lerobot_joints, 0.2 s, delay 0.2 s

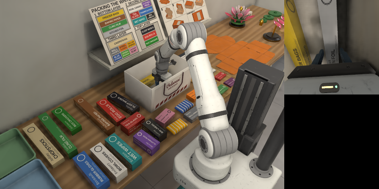R joints 117 43 96 -3 41 66, -210 -509 62, -3 0 -100, 2 100 0, 53. Torso joints 481. Base. Camera 657 221 986, -53 -54 -65, -72 70 0
{"j1.pos": 117.3, "j2.pos": 43.0, "j3.pos": 95.6, "j4.pos": -2.5, "j5.pos": 40.7, "j6.pos": 65.7, "grip.pos": 49, "t1.pos": 480.5, "forward.pos": 0.0, "left.pos": 0.0, "turn_left.pos": 0.0}

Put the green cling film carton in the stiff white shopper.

{"j1.pos": 116.6, "j2.pos": 35.0, "j3.pos": 92.2, "j4.pos": -2.1, "j5.pos": 52.0, "j6.pos": 65.3, "grip.pos": 49, "t1.pos": 480.5, "forward.pos": 0.1, "left.pos": 0.0, "turn_left.pos": 0.0}
